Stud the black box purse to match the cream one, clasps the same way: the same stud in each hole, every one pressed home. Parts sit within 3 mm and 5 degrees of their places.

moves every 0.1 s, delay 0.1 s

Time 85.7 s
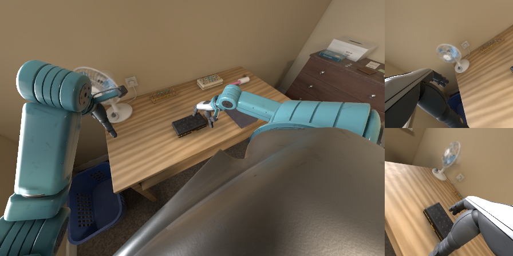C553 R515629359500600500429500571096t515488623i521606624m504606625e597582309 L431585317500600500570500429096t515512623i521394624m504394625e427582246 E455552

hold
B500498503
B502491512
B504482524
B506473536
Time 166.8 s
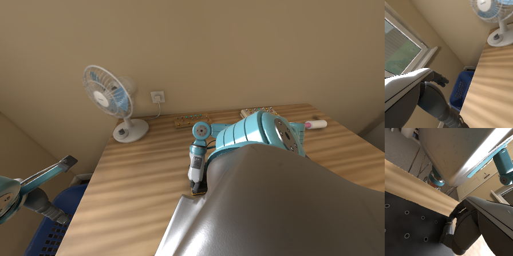C542 R504628306498600494473493404001t518535606i519557608m507545563e577575323 L416583272500600500593500463096t515512623i521394624m504394625e415564200 E432542

R500496500
R500496500
hold
hold
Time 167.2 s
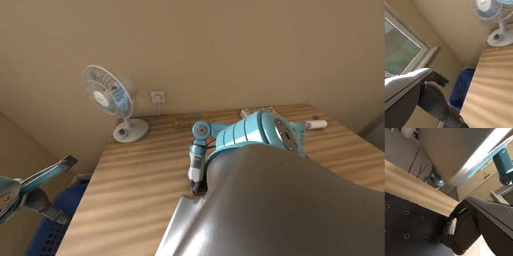C542 R505627306498600494473494404001t518534606i519557608m507545563e577575323 L417583272500600500593500463096t515512623i521394624m504394625e415564200 E432542

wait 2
Rt501502499i501497499
Rt500499500i500499500
Ri500501500
Rt500498500i500502500
Rt500497500i500503500
Rt500497500i500503500
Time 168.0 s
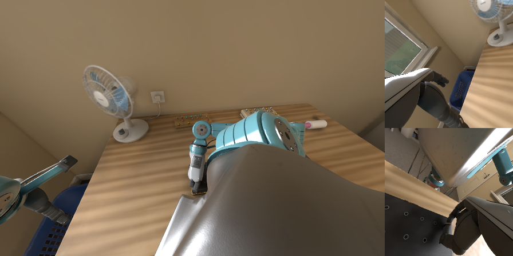C542 R504627306498600494473494404003t518533606i519558608m507545563e577575323 L416583272500600500593500463096t515512623i521394624m504394625e415564200 E432542

Rt500496500i499506499m500499504
Rt500498500m500498507
Rm500499508
Rm500500506
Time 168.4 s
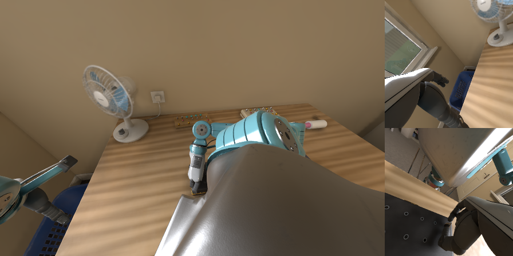C542 R505627306498600494473494404009t518529606i518563607m507543567e577575323 L416583272500600500593500463096t515512623i521394624m504394625e415564200 E432542

R499497500m500501504
R499492501m500501503
R499486502500503500500
R500480503500507500500
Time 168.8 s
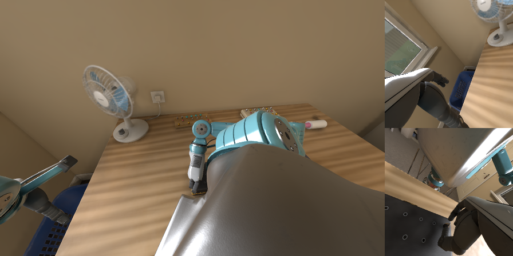C542 R504626307498600494473494404010t518529606i518564607m507544573e577575324 L416583272500600500593500463096t515512623i521394624m504394625e415564200 E432542

R500478509500512500500
R498480520500516500500
R495485532500519500500
R494490542500519499500
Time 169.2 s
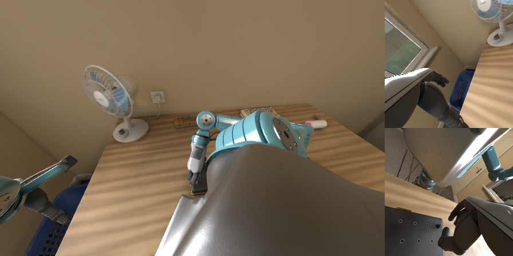C542 R504617311497600494458494409010t518529606i518565607m507544574e580574321 L416583272500600500593500463096t515512623i521394624m504394625e415564200 E432542

R493495546500519500500
R492498548500520500500
R492500548501520500500
R492501547501519500500e493498510
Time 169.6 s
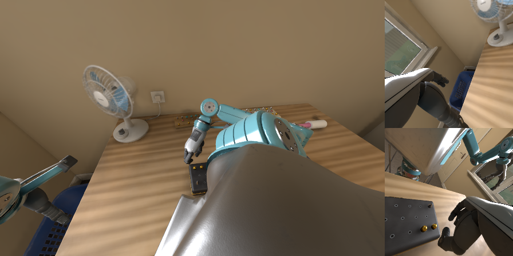C542 R501614329496600495434493425010t518529606i518565607m507544574e579575322 L417583272500600500593500463096t515512623i521394624m504394625e415564200 E432542

R492501548501519500500e492496512
R491500549501520500500
R491500550501520500500
R492501549501519500500
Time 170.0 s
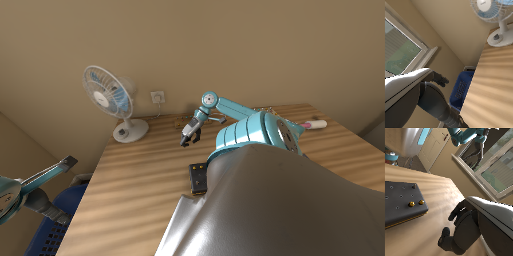C542 R497615350495600496416494446010t518529606i518565607m507544574e575574327 L416584272500600500593500463096t515512623i521394624m504394625e415565200 E432542

R492501548501519500500
R491500547501520500500
R491500547501520500500
R491500547501519500500
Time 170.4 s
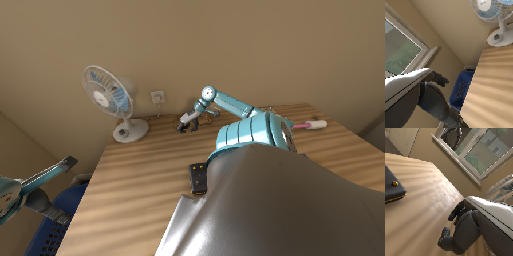C542 R493615370494600498404494472010t518529606i518565607m507544574e569573333 L416584272500600500593500463096t515512623i521394624m504394625e415565200 E432542

R491501547501519500500e485489518
R490501547501520500500
R490501548501520500500
R490502548501520500500
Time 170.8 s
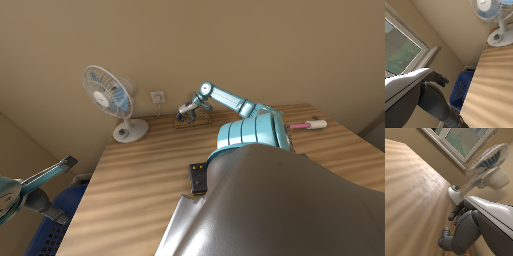C542 R489615390494600499400494500010t518529606i518565607m507544574e563569340 L416584272500600500593500463096t515512623i521394624m504394625e415565200 E432542

R491505547501519500500
R492510544501519500500
R494515541501520500500
R496520537501520500500
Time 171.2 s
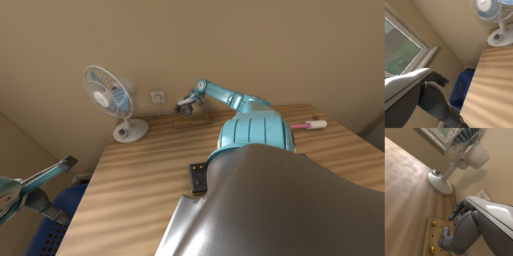C542 R486617410494600501404494528010t518529606i518565607m507544574e553564347 L416583272500600500593500463096t515512623i521394624m504394625e415564200 E432542

R496523531501520500500
R495524523501520499500
R495522517501517499500
R496518512501513500500
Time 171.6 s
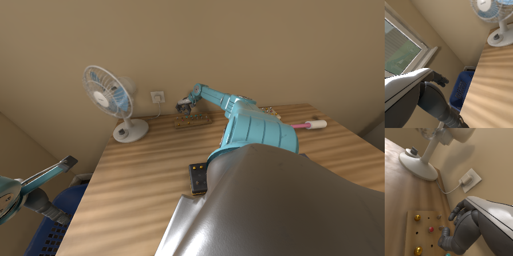C542 R484626423495600503416494554010t518529606i518565607m507544574e543567350 L416583272500600500593500463096t515512623i521394624m504394625e415564200 E432542

R497512508501508500500
R498506504501504500500
hold
hold
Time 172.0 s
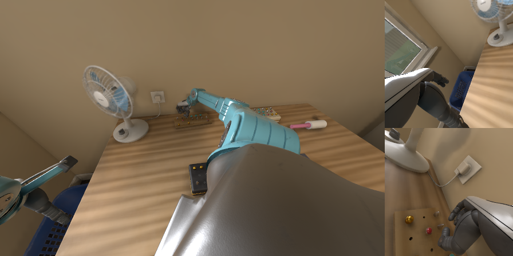C542 R483631427495600504424494565010t518529606i518565607m507544574e539570350 L416583272500600500593500463096t515512623i521394624m504394625e415564200 E432542

hold
R498506498
R496511497
R496514497
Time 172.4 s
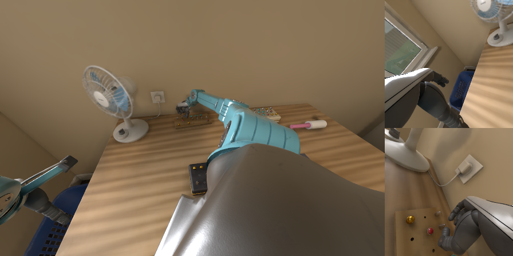C542 R482632426495600504424494565010t518529606i518565607m507544574e539570350 L416583272500600500593500463096t515512623i521394624m504394625e415565200 E432542

R498513499
R499510499
R500507500
R500503500
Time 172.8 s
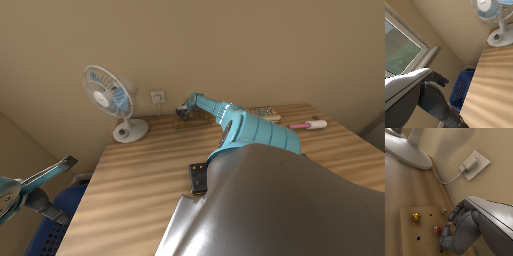C542 R482637426495600504424494565010t518529606i518565607m507544574e536573349 L416584272500600500593500463096t515512623i521394624m504394625e415565200 E432542

hold
Rt500500501
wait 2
R501502501
hold
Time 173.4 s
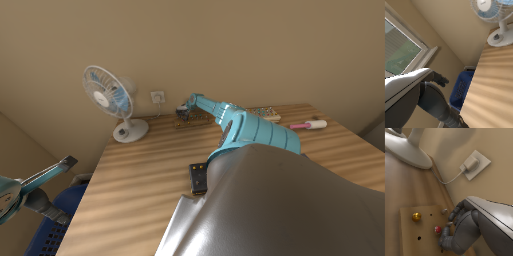C542 R482637426495600504424494565010t518529606i518565607m507544574e536573349 L416584272500600500593500463096t515512623i521394624m504394625e415565200 E432542

R501502501t499500501
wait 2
Rt499499501
hold
Rt499504500i500496500
Rt500505500
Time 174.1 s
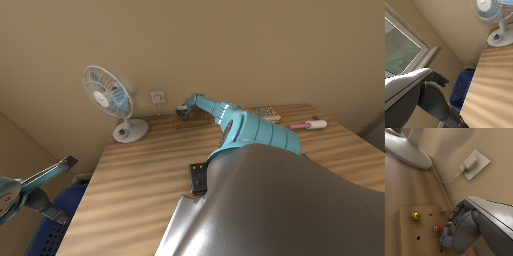C542 R482637426495600504424494565009t518530606i518565607m507544574e535573349 L416584272500600500593500463096t515512623i521394624m504394625e415565200 E432542

Rt500504500i500496500
Ri500496500
Rt500501500i500496500
Rt500502500i500495500
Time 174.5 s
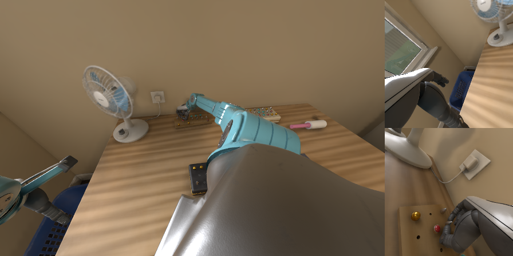C542 R482637426495600504424494565003t518534606i518560608m507544574e535573349 L416583272500600500593500463096t515512623i521394624m504394625e415565200 E432542

R500499500t500498500i500499500
R499495499t500500499i500498498m500500499
R499488499t501503498i501497497m500500497
R499480500t501505498i501496498
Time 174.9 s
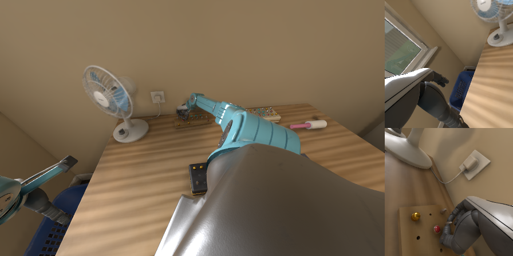C542 R482637426495600504424494565003t517533606i518558608m507544574e536573349 L416584272500600500593500463096t515512623i521394624m504394625e415564200 E432542

R500473499499497500500t501505499i501496499m500500497
R501468497499493500500m500500497e513479505
R505467489500488500500t500505498i500495498m500500497e521476504
R508469479500484500500m500500497e529475500
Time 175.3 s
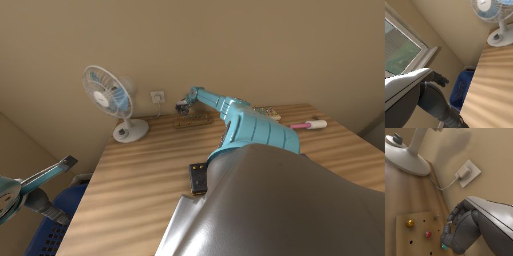C542 R482626425495600504421494561001t518535606i519557607m507544570e541567350 L416584272500600500593500463096t515512623i521394624m504394625e415564200 E432542

R508475470499481500500t500506498m500500497e529487494
R509484465499481500500e527504488
R512491462499482500500m500500497e526515484
R514496460500482500500e526517481
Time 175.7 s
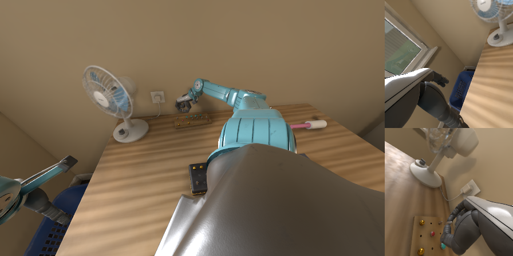C542 R485616414495600503409494540001t517535606i518557608m507544566e552562349 L416583272500600500593500463096t515512623i521394624m504394625e415564200 E432542

R515499458500481500500e524517480
R517501455499481500500i501494497m500501498e523516479
R518502454499481500500e522514479
R516501454499480500500
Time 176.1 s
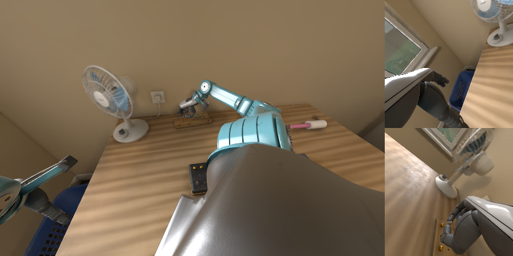C542 R491615396494600502401494514001t517535606i518557608m507544564e563569340 L416583272500600500593500463096t515512623i521394624m504394625e415564200 E432542

R513500455499480500500
R512500455499480500500
R513501454499480500500
R513500454499480500500
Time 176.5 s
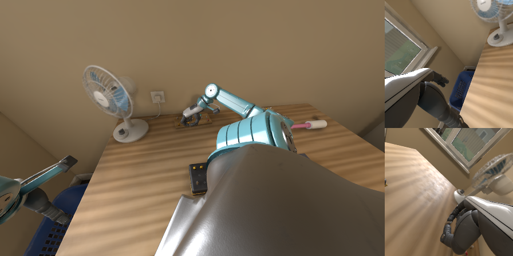C542 R497614377494600500401494486001t517535606i518557608m507545563e571573332 L416583272500600500593500463096t515512623i521394624m504394625e415564200 E432542

R513500454499481500500
R514501454499481500500
R515502453499480500500e515499482
R515500453499480500500e514498483
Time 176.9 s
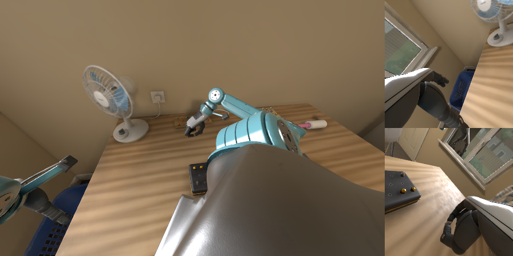C542 R502614358494600498409494459001t517535606i518557608m507545563e577575324 L416583272500600500593500463096t515512623i521394624m504394625e415564200 E432542

R515499454499480500500
R514500455499481500500
R514502456499481500500
R514504455499480500500
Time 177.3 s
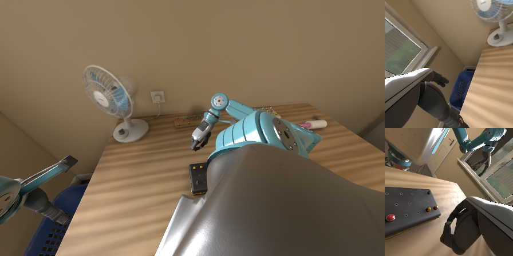C542 R509614339495600497424494435001t517535606i518557608m507545563e582575317 L416583272500600500593500463096t515512623i521394624m504394625e415564200 E432542

R514506456499480500500
R514509459499481500500
R513511464499481500500
R510512470500480500500
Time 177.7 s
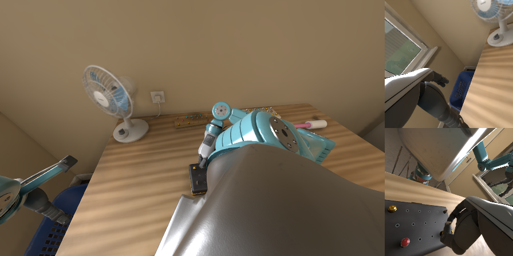C542 R515617321496600495445494416001t517535606i518557608m507545563e586574309 L416583272500600500593500463096t515512623i521394624m504394625e415564200 E432542

R507511476500482499500
R505509483500485499500
R504506489499490500500
R502503495499495500500
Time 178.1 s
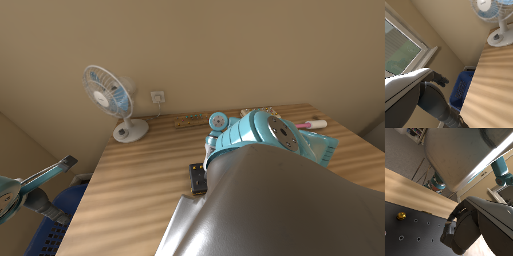C542 R518621310498600495469495405001t517535606i518557608m507545563e587573309 L416583272500600500593500463096t515512623i521394624m504394625e415564200 E432542

hold
hold
hold
R500503500
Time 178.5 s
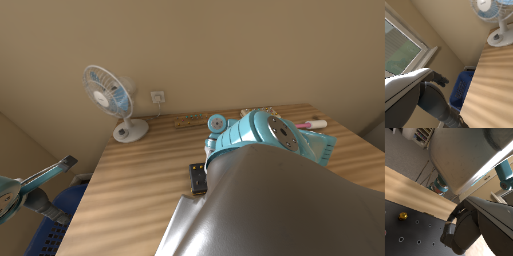C542 R519622309499600494473494404001t517535606i518557608m507545563e587573310 L416583272500600500593500463096t515512623i521394624m504394625e415564200 E432542

R501506500
R501507500
R501506500
R500504500
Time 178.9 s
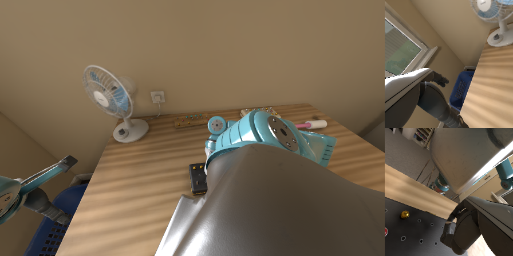C542 R519624309499600494473494404001t517535606i518557608m507545563e587573309 L416583272500600500593500463096t515512623i521394624m504394625e415564200 E432542

R500502500
R500501500
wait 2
R500501501
R499502501
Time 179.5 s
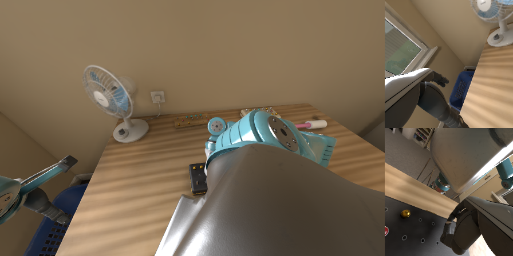C542 R519625309499600494473494404001t517535606i518557608m507545563e587574309 L416583272500600500593500463096t515512623i521394624m504394625e415564200 E432542

R499503501
R500504501
hold
hold
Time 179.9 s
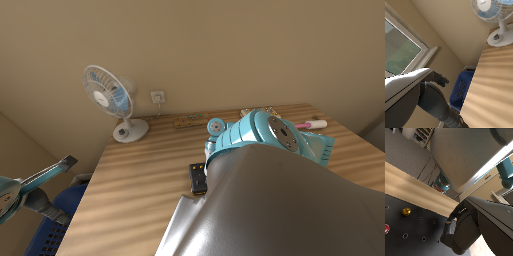C542 R519626309499600494473494404001t517535606i518557608m507545563e587574309 L416583272500600500593500463096t515512623i521394624m504394625e415564200 E432542

hold
R500502500
R501503500
R501502500
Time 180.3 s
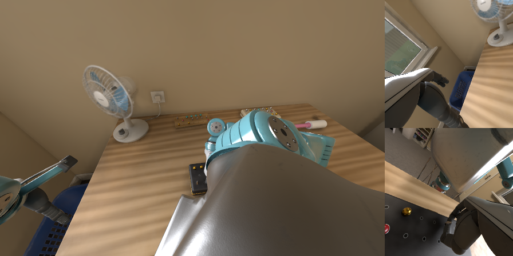C542 R519627309499600494473494404001t517535606i518557608m507545563e587574309 L416583272500600500593500463096t515512623i521394624m504394625e415564200 E432542

hold
hold
R500503500
R500505500
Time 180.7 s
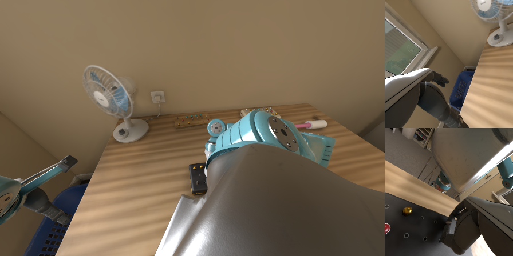C542 R519627309499600494473494404001t517535606i518557608m507545563e587574309 L416583272500600500593500463096t515512623i521394624m504394625e415564200 E432542

hold
hold
R500499500t502505498
R500496500
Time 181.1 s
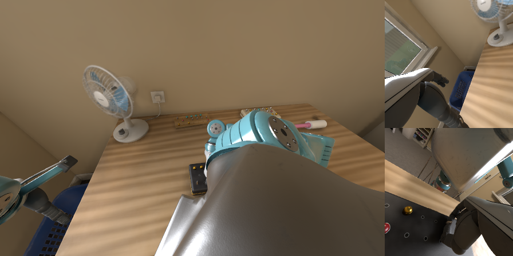C542 R519628309499600494473494404001t517535606i518557608m507545563e586575309 L416583272500600500593500463096t515512623i521394624m504394625e415564200 E432542

hold
hold
R500499500
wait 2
R500498500
R500497500
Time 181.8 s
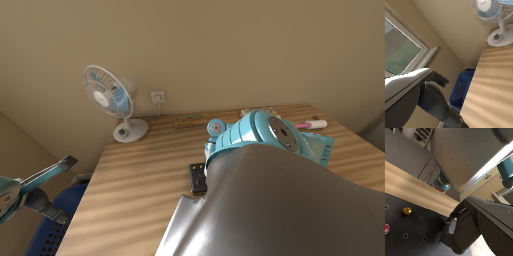C542 R519627309499600494473494404001t518535606i518557608m507545563e587574309 L416583272500600500593500463096t515512623i521394624m504394625e415564200 E432542

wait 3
Rt500503499i500497499
Rt500501500i500499500
Rt500499500i500501500
Rt500498500i500502500
Rt500497500i500503500
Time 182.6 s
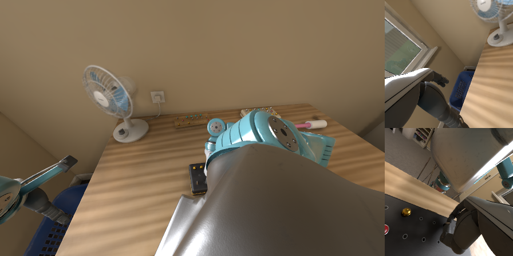C542 R519626309499600494473494404001t518535607i518557608m507545563e587574309 L416583272500600500593500463096t515512623i521394624m504394625e415564200 E432542

Rt500495500i499505500m500499502
Ri499506499m500499505
Rt499497500m500498507
Rm500499507
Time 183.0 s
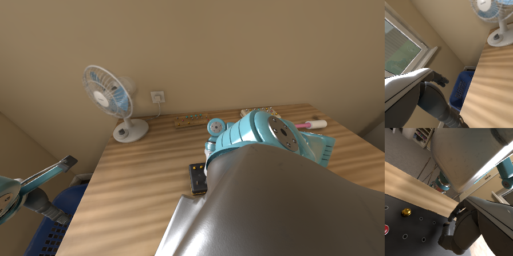C542 R519626309499600494473494404008t518530606i518563608m507544566e587574309 L416583272500600500593500463096t515512623i521394624m504394625e415564200 E432542

Rm500500506
R500498500
R500494500
R500489500m499500501
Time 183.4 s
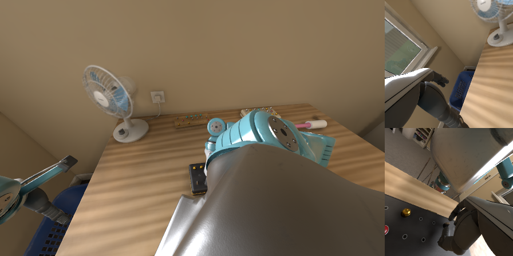C542 R519626309499600494473494404010t517529606i518565607m507543573e587574309 L416583272500600500593500463096t515512623i521394624m504394625e415564200 E432542

R501484500
R502481505500502500500
R502481513500507500500m500500501
R501484523500512500500
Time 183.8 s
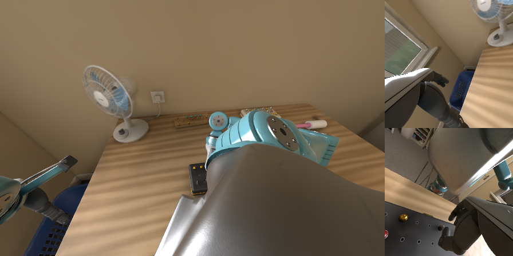C542 R519619310498600494471494405010t517529606i518565608m506543574e587572309 L416583272500600500593500463096t515512623i521394624m504394625e415564200 E432542

R501490532500516500500
R502494539500518500500
R504497542500519500500
R505499542500519500500
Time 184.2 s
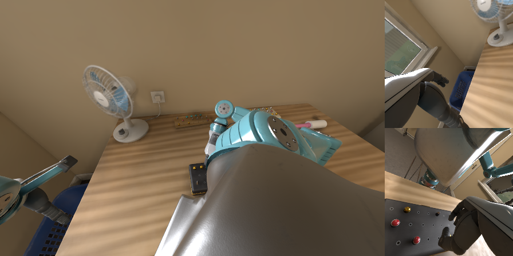C542 R520615324497600494449493414010t517529606i517565608m506543574e588572309 L416583272500600500593500463096t515512623i521394624m504394625e415564200 E432542

R504501542501519500500e498498506
R503501541501519500500
R502499541501519499500
R502499540500519499500
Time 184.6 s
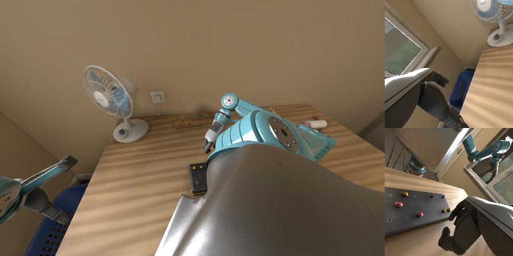C542 R521615342495600495427493432010t517529606i517565608m506543574e586572312 L416583272500600500593500463096t515512623i521394624m504394625e415564200 E432542

R503499541501519500500
R504499541501519500500
R503499542501519500500
R502499543501519500500
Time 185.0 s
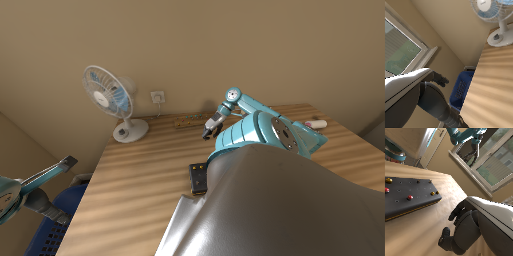C542 R522614359495600497411494454010t517529606i517565608m506543574e584573316 L416583272500600500593500463096t515512623i521394624m504394625e415565200 E432542

R501500543501519500500
R501501542500519500500
R500500543500519499500e491494516
R500500543501520499500e491493517
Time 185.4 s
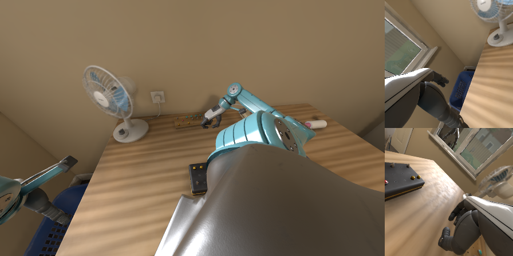C542 R523614377494600498402493480010t517529606i517565608m506543574e579573323 L416584272500600500593500463096t515512623i521394624m504394625e415565200 E432542

R500500543501519500500
R501501543501519500500
R502501543501519499500
R502502542501519499500
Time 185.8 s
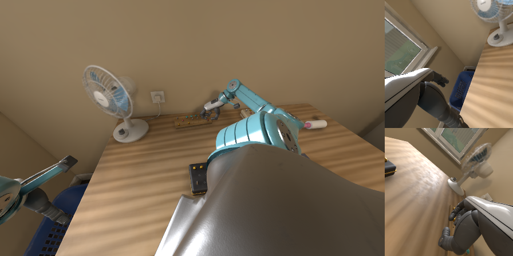C542 R523614396494600500401494508010t517529606i517565608m506543574e575570330 L416583272500600500593500463096t515512623i521394624m504394625e415564200 E432542

R501505541501519500500
R502511539501520500500
R503516537501520500500
R503520533501519499500
